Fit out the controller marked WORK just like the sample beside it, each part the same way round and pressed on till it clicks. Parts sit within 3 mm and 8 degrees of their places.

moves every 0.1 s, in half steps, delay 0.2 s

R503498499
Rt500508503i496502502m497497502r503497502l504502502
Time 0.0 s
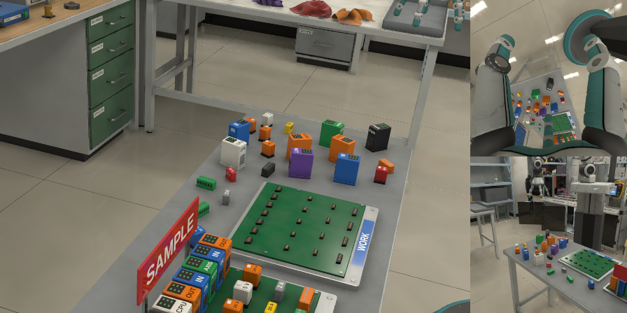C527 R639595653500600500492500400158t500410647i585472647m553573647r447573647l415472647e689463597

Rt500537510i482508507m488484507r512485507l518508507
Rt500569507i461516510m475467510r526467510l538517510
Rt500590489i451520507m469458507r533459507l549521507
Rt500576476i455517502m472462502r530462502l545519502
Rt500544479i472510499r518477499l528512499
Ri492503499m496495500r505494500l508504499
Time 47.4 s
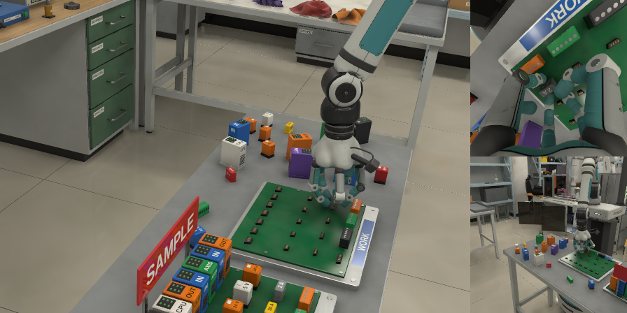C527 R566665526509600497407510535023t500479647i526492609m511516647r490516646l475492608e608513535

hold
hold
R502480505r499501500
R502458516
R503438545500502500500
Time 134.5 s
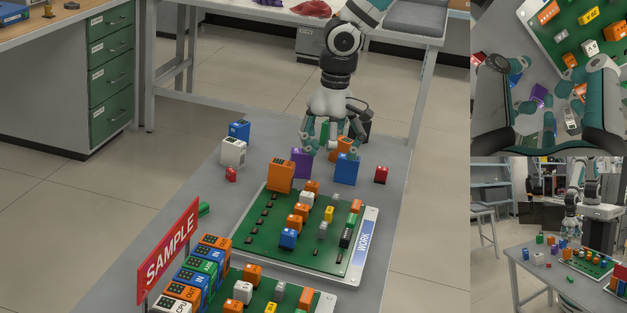C527 R562646549500600499405501531057t500443647i526491609m515521647r485521647l475492608e623503544

R554524568502498501500
R534524542
R518522520
R508512508
hold
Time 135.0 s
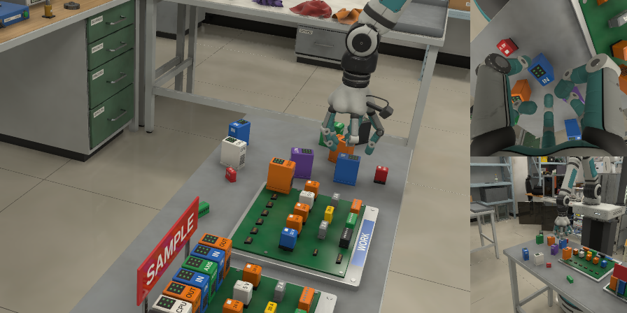C527 R576652567499600499404500529057t500443647i526491609m515521647r485521647l475492608e627502553

hold
R502518501
R501536503
R501534503
R501524503
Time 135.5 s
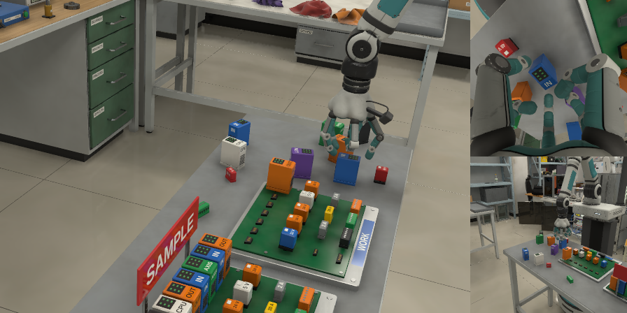C527 R576657567500600500404500529057t500443647i526491609m515521647r485521647l475492608e624504554

R504512502
hold
R503498499
hold
hold
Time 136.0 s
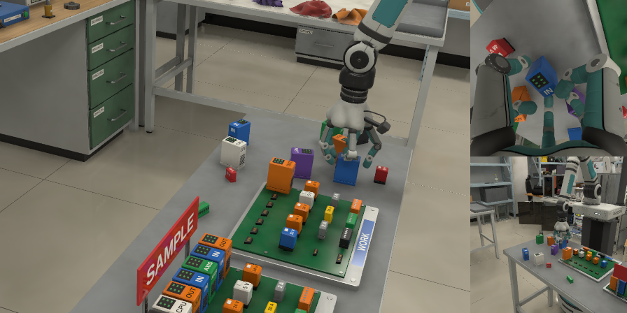C527 R576661568500600500404500529057t500443647i526491609m515521647r485521647l475492608e619507556

hold
Rt500508500m498497500r502497500
hold
Rm498497500r502497500
Rm498497500r503496500
Rm498497500r503496499
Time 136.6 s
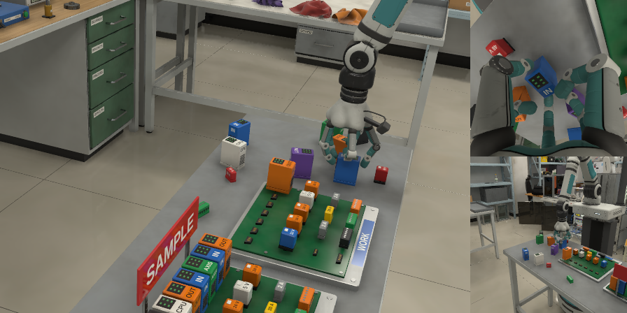C527 R576661567500600500404500529049t500450647i526491609m514519647r486519647l475492608e619507556

Rm497497500
Rr503496499
Rt500502500m498498499r503495498
Rt500503500m498497499r504494498
Rt500504499r503494497
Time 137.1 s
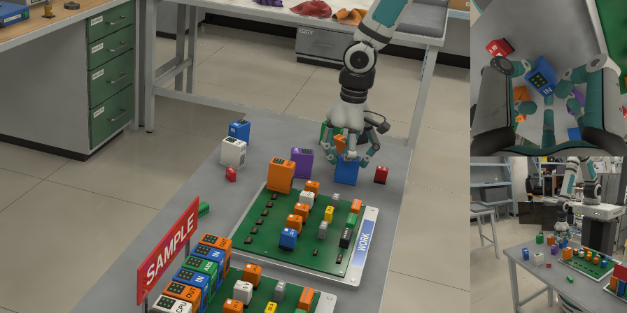C527 R576661567500600500404500529043t500450647i526491609m511516647r489516647l475492608e619507556

Rt500506499
Rt500507498m500498499r501496497
hold
hold
R502496501
R502490501500498500500
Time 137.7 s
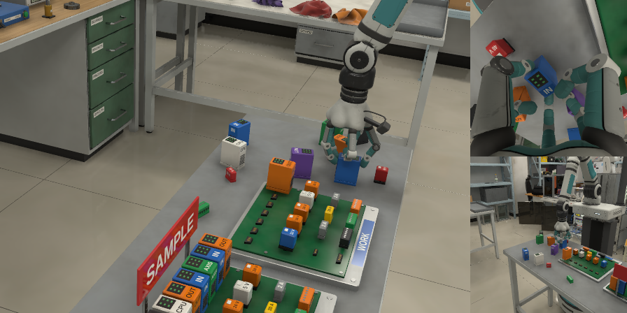C527 R576661567500600500404500529041t500451646i526491609m511515647r490515646l475492608e619507556

R501478498500494500500
R499464493500488500500
R492448484500468500500
R483440473500446500500
R476440470500434500500
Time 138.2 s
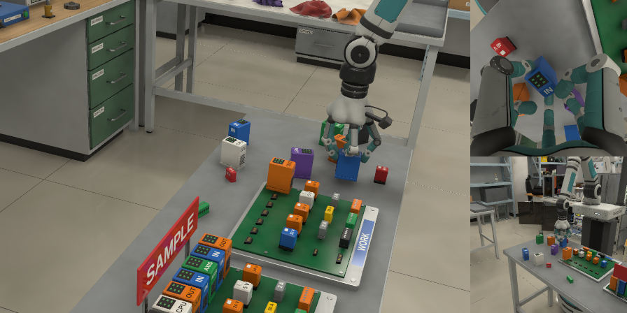C527 R576657566500600500403500524041t500451646i526491609m511515647r490515646l475492608e622504554

R473446471500428500500
R470454472498424499500
R466460473498422499500
R463466474500420500500
R464470472500420500500
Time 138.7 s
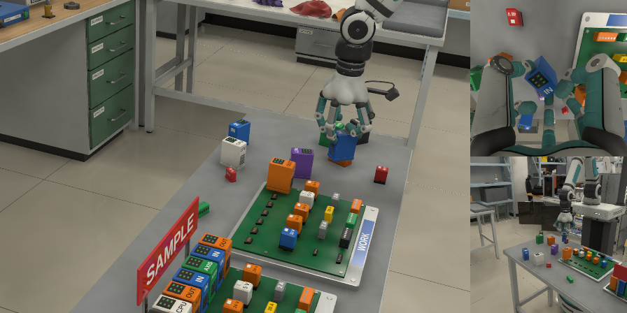C527 R569642558500600500408500462041t500451646i526491609m511515647r490515646l475492608e631500548

R464474472500420500500
R463478474500420500500
R463482474500420500500
R464486472500420500500
R464488472498420499500
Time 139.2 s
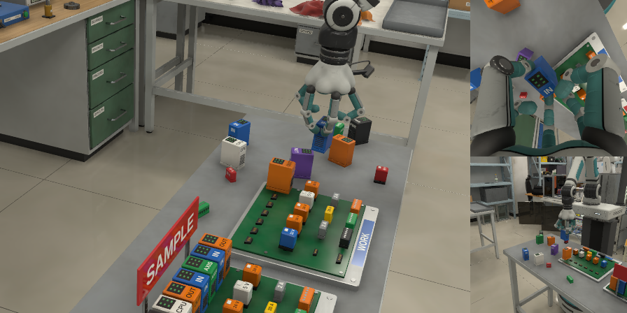C527 R558634551500600500461501408041t500451646i526491609m511515647r490515646l475492608e630500545

R464492472497418501500
R467496469499418502500
R468498467500418500500
R470502468500418500500
R473504467499420502500
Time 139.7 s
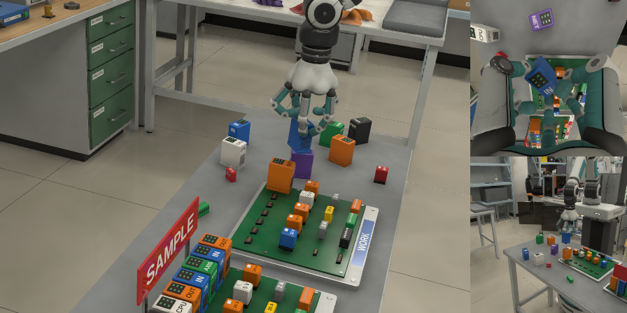C527 R547632542500600500538500407041t500451646i526491609m511515647r490515646l475492608e624503542

R481506468499428502500
R488510471499442502500
R494512478499462502500
R500510485500478500500
R500504494500490500500
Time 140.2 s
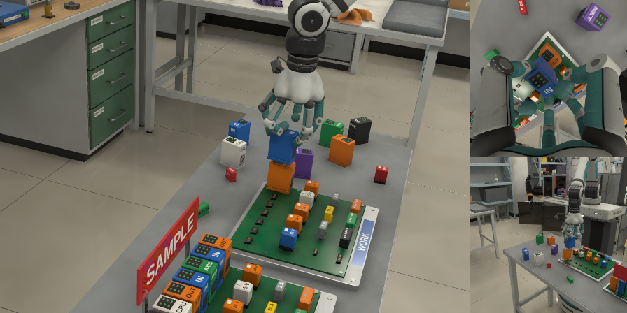C527 R540634533500600500589500454041t500451646i526491609m511515647r490515646l475492608e618506539

hold
hold
R504496502
hold
R500498504502500501500
R499498508504500500500
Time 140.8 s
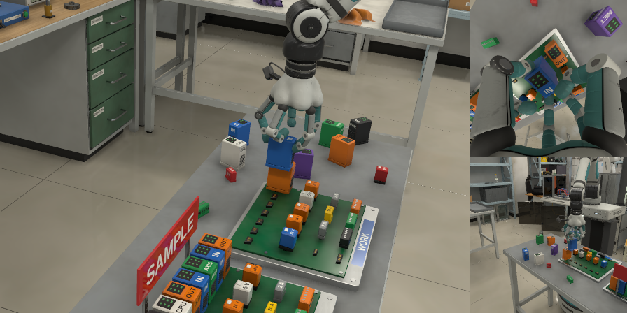C527 R539636531500600501593500464041t500451646i526491609m511515647r490515646l475492608e617507538

R500502506
R501506503501500498500
R504518502
R504530502
R504546502
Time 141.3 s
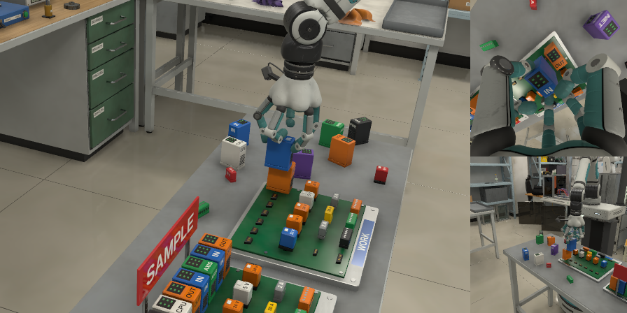C527 R539637532501600503593500464041t500451646i526491609m511515647r490515646l475492608e615508538

R502554501
R502550501
R502540501
R504528502
R504516502
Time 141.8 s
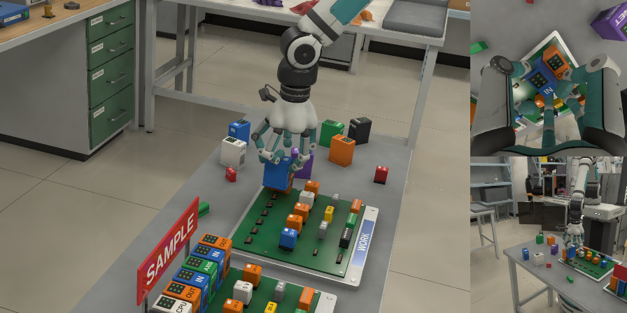C527 R539650532501600503593500464041t500451646i526491609m511515647r490515646l475492608e608513537

R504510502
R502506501
hold
hold
R502496501
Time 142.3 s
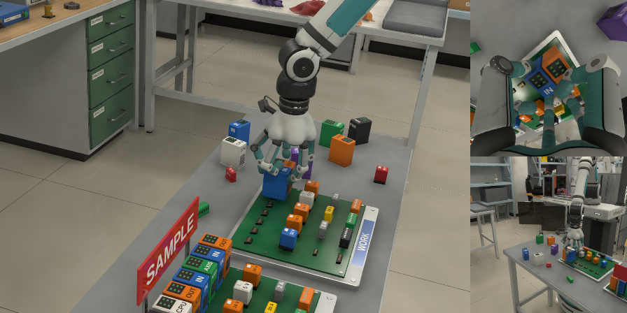C527 R539655532501600503593500464041t500451646i526491609m511515647r490515646l475492608e605516537

R502490501
R502488501
R504488502
R504492502
hold
hold
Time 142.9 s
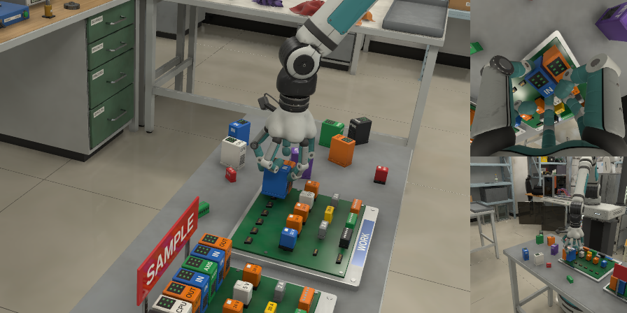C527 R539653532501600503593500464041t500451646i526491609m511515647r490515646l475492608e606515537

R502500501
R502502501502500501500
R504504502
R504504502
R502504501
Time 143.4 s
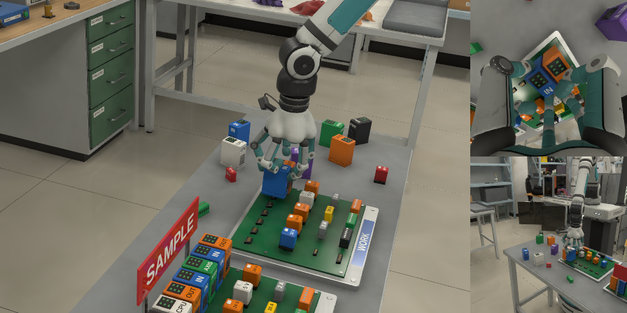C527 R539654532501600503593500464041t500451646i526491609m511515647r490515646l475492608e606515537

R502504501
hold
hold
R502496501
R502490501
R502488501
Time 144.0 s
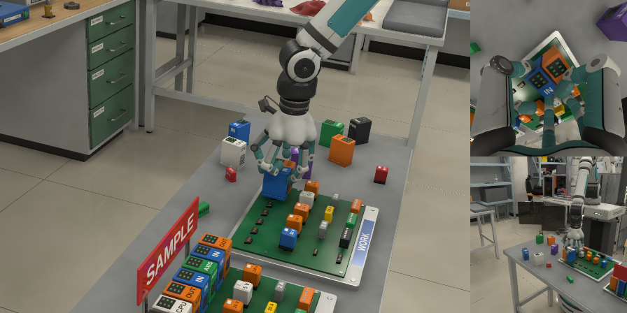C527 R539655532501600503593500464041t500451646i526491609m511515647r490515646l475492608e605516537

R502488501
hold
hold
hold
R504500502
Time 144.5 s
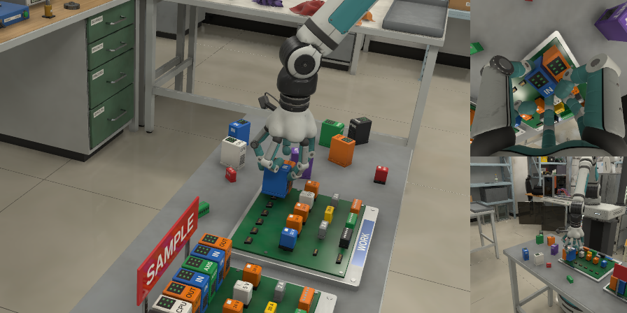C527 R539653532501600503593500464041t500451646i526491609m511515647r490515646l475492608e607515537

R504502502
R502504501
R502504501
R502504501
R502504501
hold
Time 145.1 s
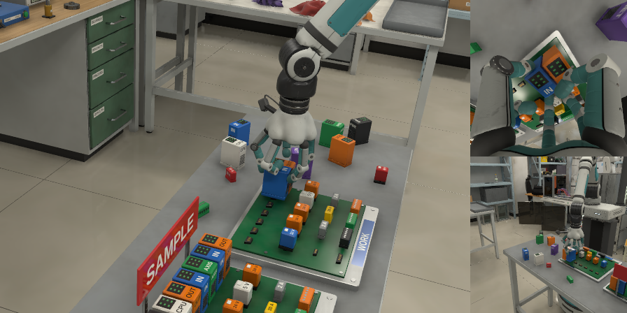C527 R539655532501600503593500464041t500451646i526491609m511515647r490515646l475492608e606516537

hold
Rt500492500m502503500r498503500
Rt500487500
Rt500486500m502503500
Rt500495500m502503500r497503500
Rt500502500m503504500r497503500
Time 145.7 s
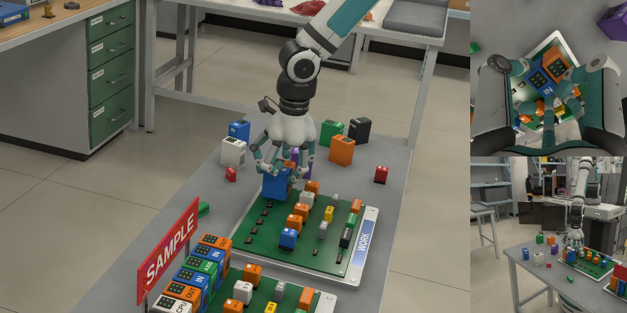C527 R539655532501600503593500464048t500444646i526491609m512517646r489517646l475492608e605516537

Rt500505500r497503501
hold
hold
Rr499501500
hold
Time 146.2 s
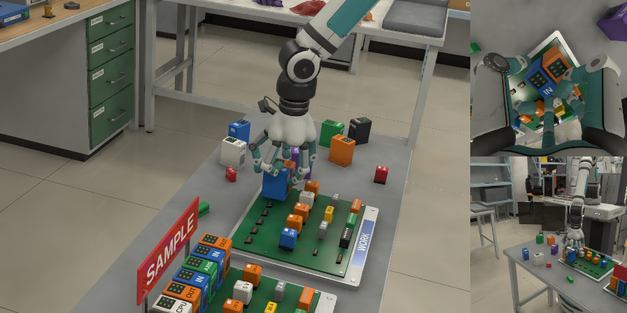C527 R539655532501600503593500464057t500443646i526491609m515521646r485521647l475492608e605516537

hold
R503480503
R507460509
R522444526
R536440548
R558458568500506500500
R579482581501510498500
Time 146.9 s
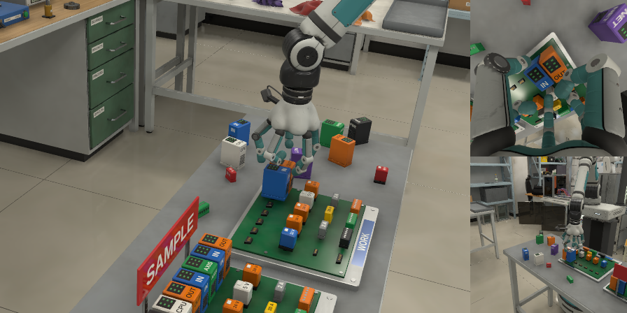C527 R541648534501600503593501464057t500443646i526491609m515521646r485522646l475492608e611511538

R586500586503516497500
R586510586505520498500
R584518585505522498500
R581522586503522497500
R575524590504522495500
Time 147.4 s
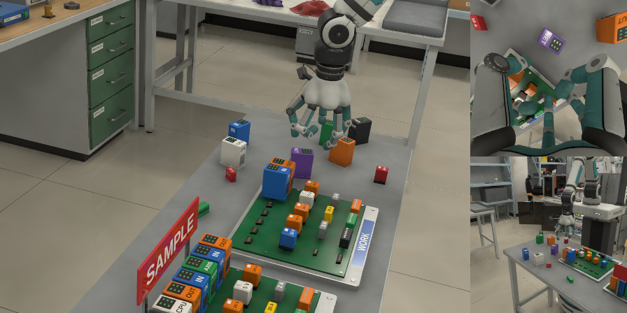C527 R561644556502600505588501453057t500443646i526491609m515521646r485522646l475492608e624503547

R567522593506522496500
R554522588505520498500
R542520576503516497500
R524516556503510499500
R511510535503504499500
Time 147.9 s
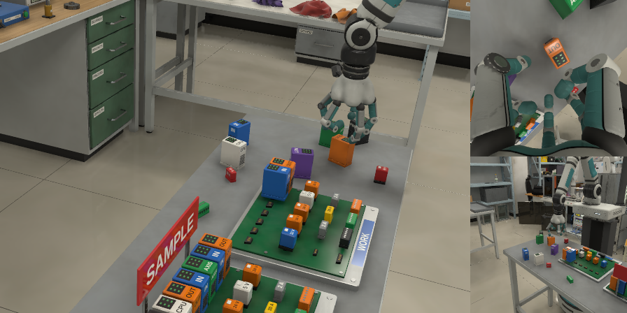C527 R580650580506600507577500436057t500443646i526491609m515521646r485522646l475492608e628502557

R505504515503502499500
hold
R502500501
hold
hold
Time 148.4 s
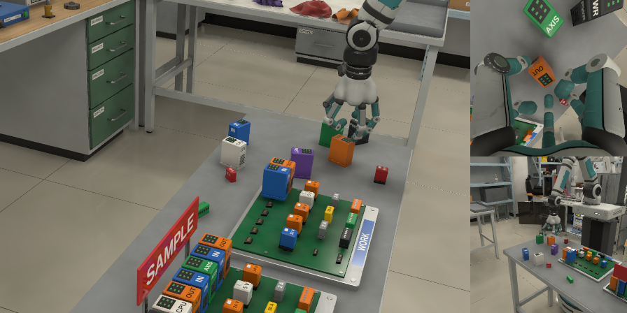C527 R583653588507599508573500432057t500443646i526491609m515521646r485522646l475492608e627503561

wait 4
R503520499
R503538499
R502538501
R502526501
R504512500
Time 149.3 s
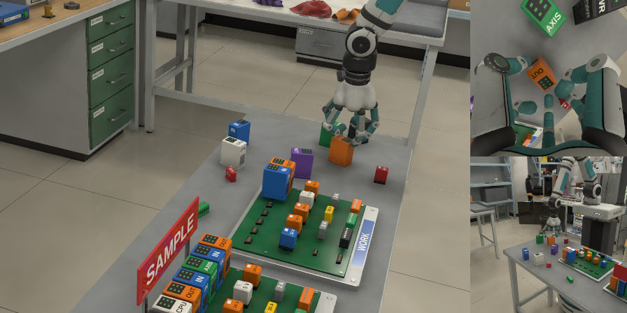C527 R583658588507599508573500432057t500443646i526491609m515522646r485522646l475492608e623506563

hold
hold
hold
Rt500508500m498497500r502497500
hold
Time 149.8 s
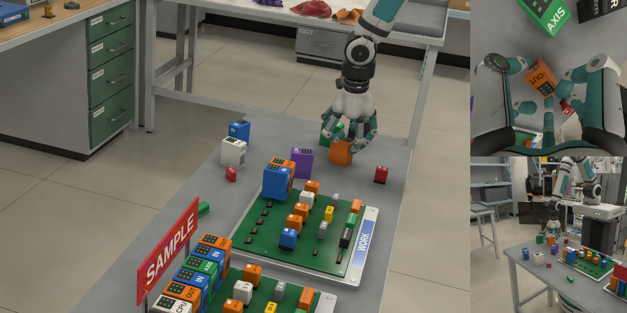C527 R584661588507599508573500432057t500443646i526491609m515522646r485522646l475492608e620508564

Rm498497500r502497500
Rm498497500r502497500
Rm498497500r502497500
Rm498497500r502497500
Rm498497500r502497500
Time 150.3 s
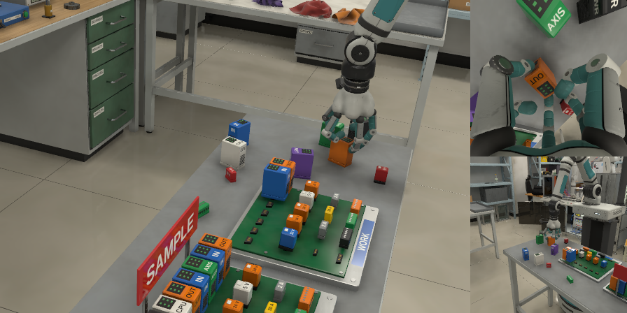C527 R584661588507599508573500432046t500450646i526491609m513518647r487518647l475492608e620508564

Rt500501501m498496500r502497500
Rt500502501m498496499r502496500
Rt500504501m497495499r502496499
Rt500505500m497495498r502495498
Rt500506499m497495497
Rt500506498m499497498
R502498501t500505497m500498498r501497498
R500492500
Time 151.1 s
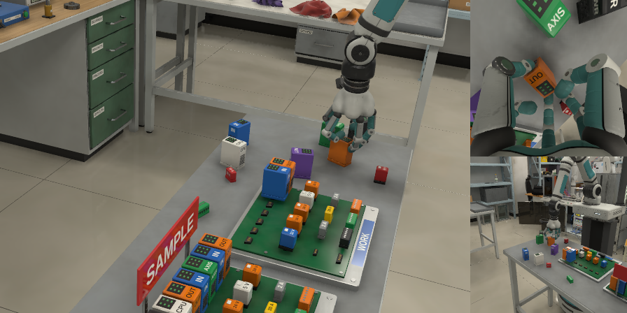C527 R584661588507599508573500432041t500450648i526491609m510515647r489515647l475492608e620508564

R499480497500506500500
R498468490499514502500
R490458472499532502500
R480452455500550500500
R472452443501560498500
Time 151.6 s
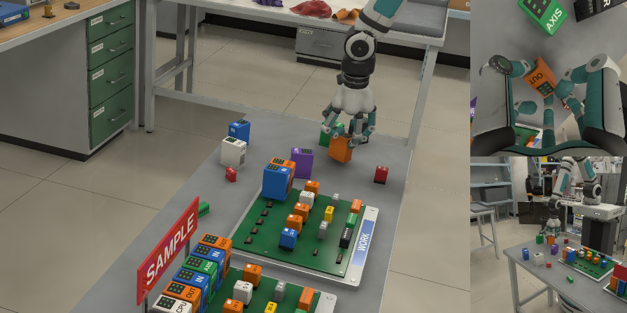C527 R583657587507599507570500428042t500451646i526491609m511515647r489515647l475492608e623506562

R469456435498562499500
R464462431497562501500
R462464430500560500500
R459466431500560500500
R460470429497560501500
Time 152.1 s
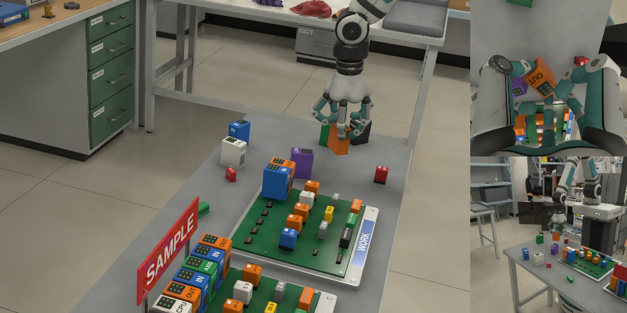C527 R575645571510599503522500402042t500451646i526491609m511515647r489515647l475492608e628502553

R458472428497558501500
R457474428498558499500
R456476429498560499500
R456478429499560502500
R453482431499558502500
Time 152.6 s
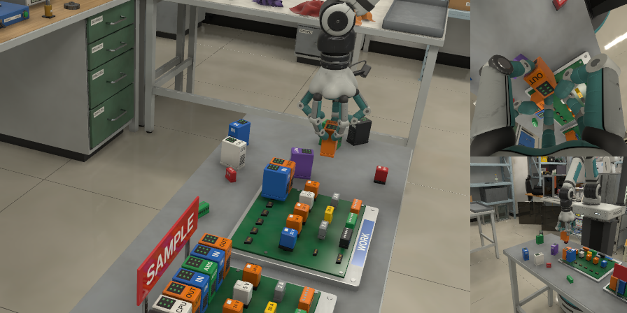C527 R562637550510599497465501406042t500451646i526491609m511515647r489515647l475492608e626502546

R451484432497560501500
R450488433498560499500
R450490433498560499500
R449496435499562502500
R447500439499562502500
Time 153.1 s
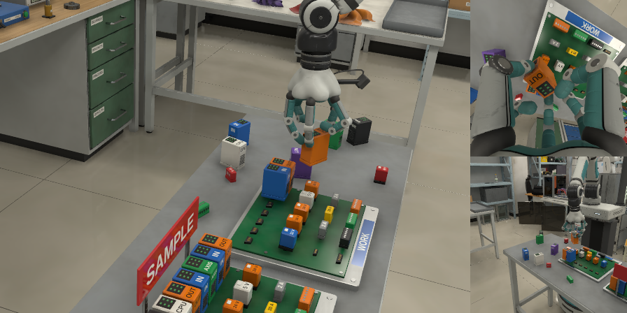C527 R548633530507599492420501441042t500451646i526491609m511515647r489515647l475492608e621504540

R446508443499564502500
R444516448499564502500
R443532459497562501500
R448546469497558501500
R459558485499546502500
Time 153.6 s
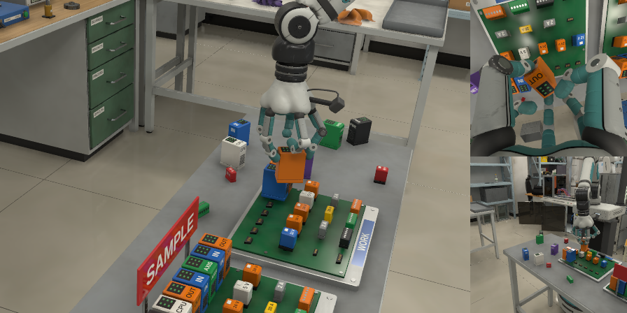C527 R532635513501600490400501497042t500451646i526491609m511515647r489515647l475492608e612511534

R471562497499530502500
R487550501499514502500
R497532503
R503512503
hold
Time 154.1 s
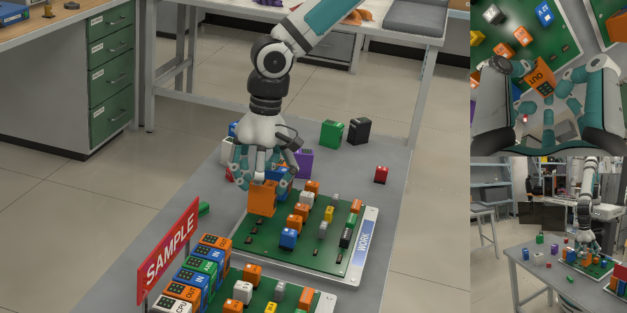C527 R521650509497599490406501533042t500451646i526491609m511515647r489515647l475492608e600522530

R504498502
hold
hold
R503496497502500501500
R504496495504500502500
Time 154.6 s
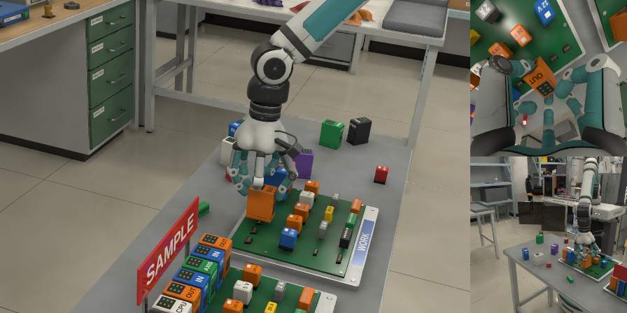C527 R521652509496599490406500533042t500451646i526491609m511515647r489515647l475492608e599523530

R503500497
R503504499
R502508501
R504510502
R504508502
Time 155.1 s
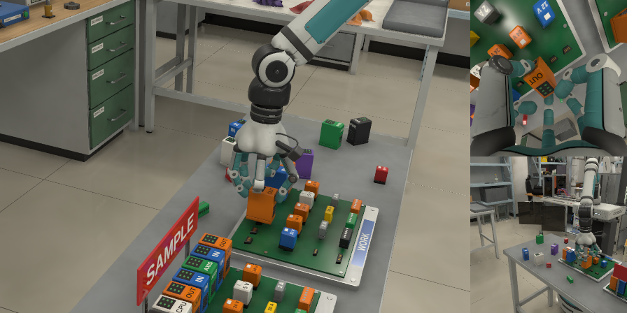C527 R522653508496600491406499533042t500451646i526491609m511515647r489515647l475492608e599523529

R502504501
hold
R504500502
hold
hold
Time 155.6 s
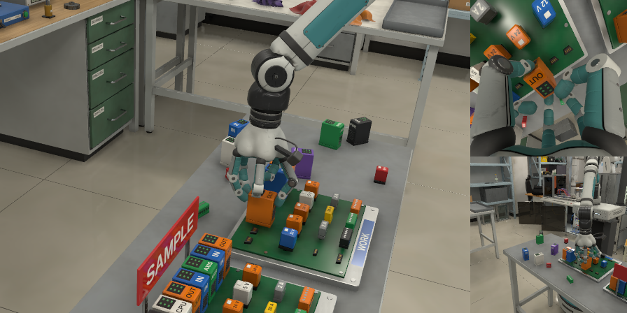C527 R522655508496600491406499533041t500451645i526491609m511515646r489515647l475492608e598524529

Rt500492500m502503500r498503500
Rt500487500
Rt500486500m502503500
R502498501t500496500m503503500r498503500
Rt500503501m503504500r497503500
Rt500505501r497503500
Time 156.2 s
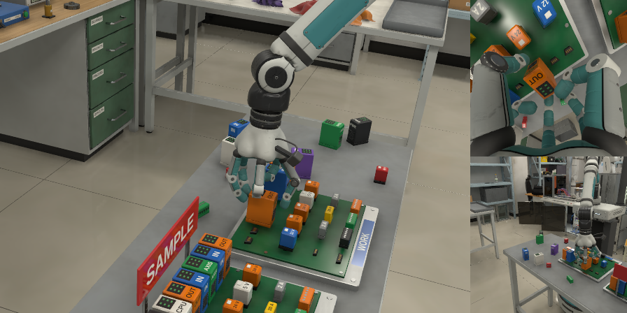C527 R522656508496600491406499533054t500438646i526491609m513518646r488518647l475492608e598524529

hold
hold
hold
R502480501r500501500
R503460503502504501500
R505442513502516501500
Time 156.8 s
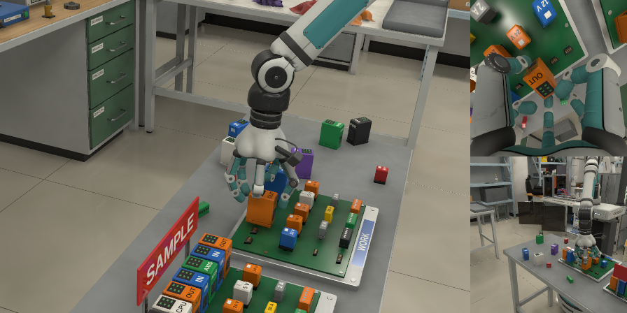C527 R522656508496600491406499533057t500443646i526491609m516521646r485521647l475492608e598524529

R508434527501530498500
R508444553501544498500
R507464577503554499500
R505480593503556499500
R505490597501552498500
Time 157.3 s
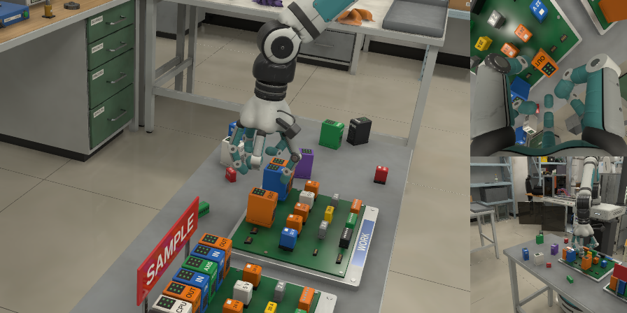C527 R523642515495600493415499553057t500443646i526491609m516521646r485521647l475492608e605516533

R506498600502550496500
R505502602502550496500
R503506603501548498500
R500508604503546499500
R500510604503546499500
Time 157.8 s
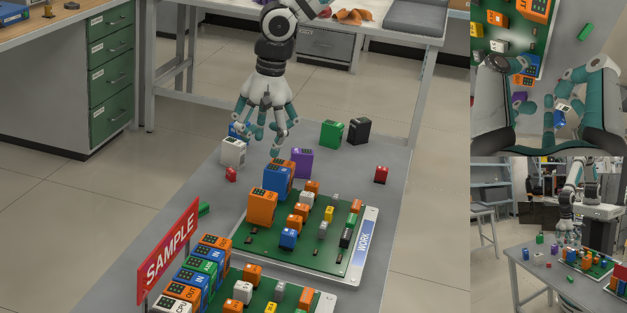C527 R523640542495600497452500588057t500443646i526491609m516521646r485522647l475492608e607514543

R501512602501546498500
R499514601501546498500
R499516601501546498500
R497518601501546498500
R495518600501548498500
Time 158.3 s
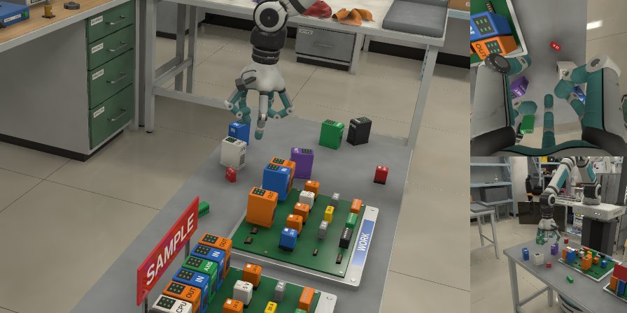C527 R523643570496600500496500600057t500443646i526491609m516521646r485522647l475492608e604518555

R494520597501550498500
R492520592501552498500
R492520577499548497500
R491520559498542499500
R492516536500532500500
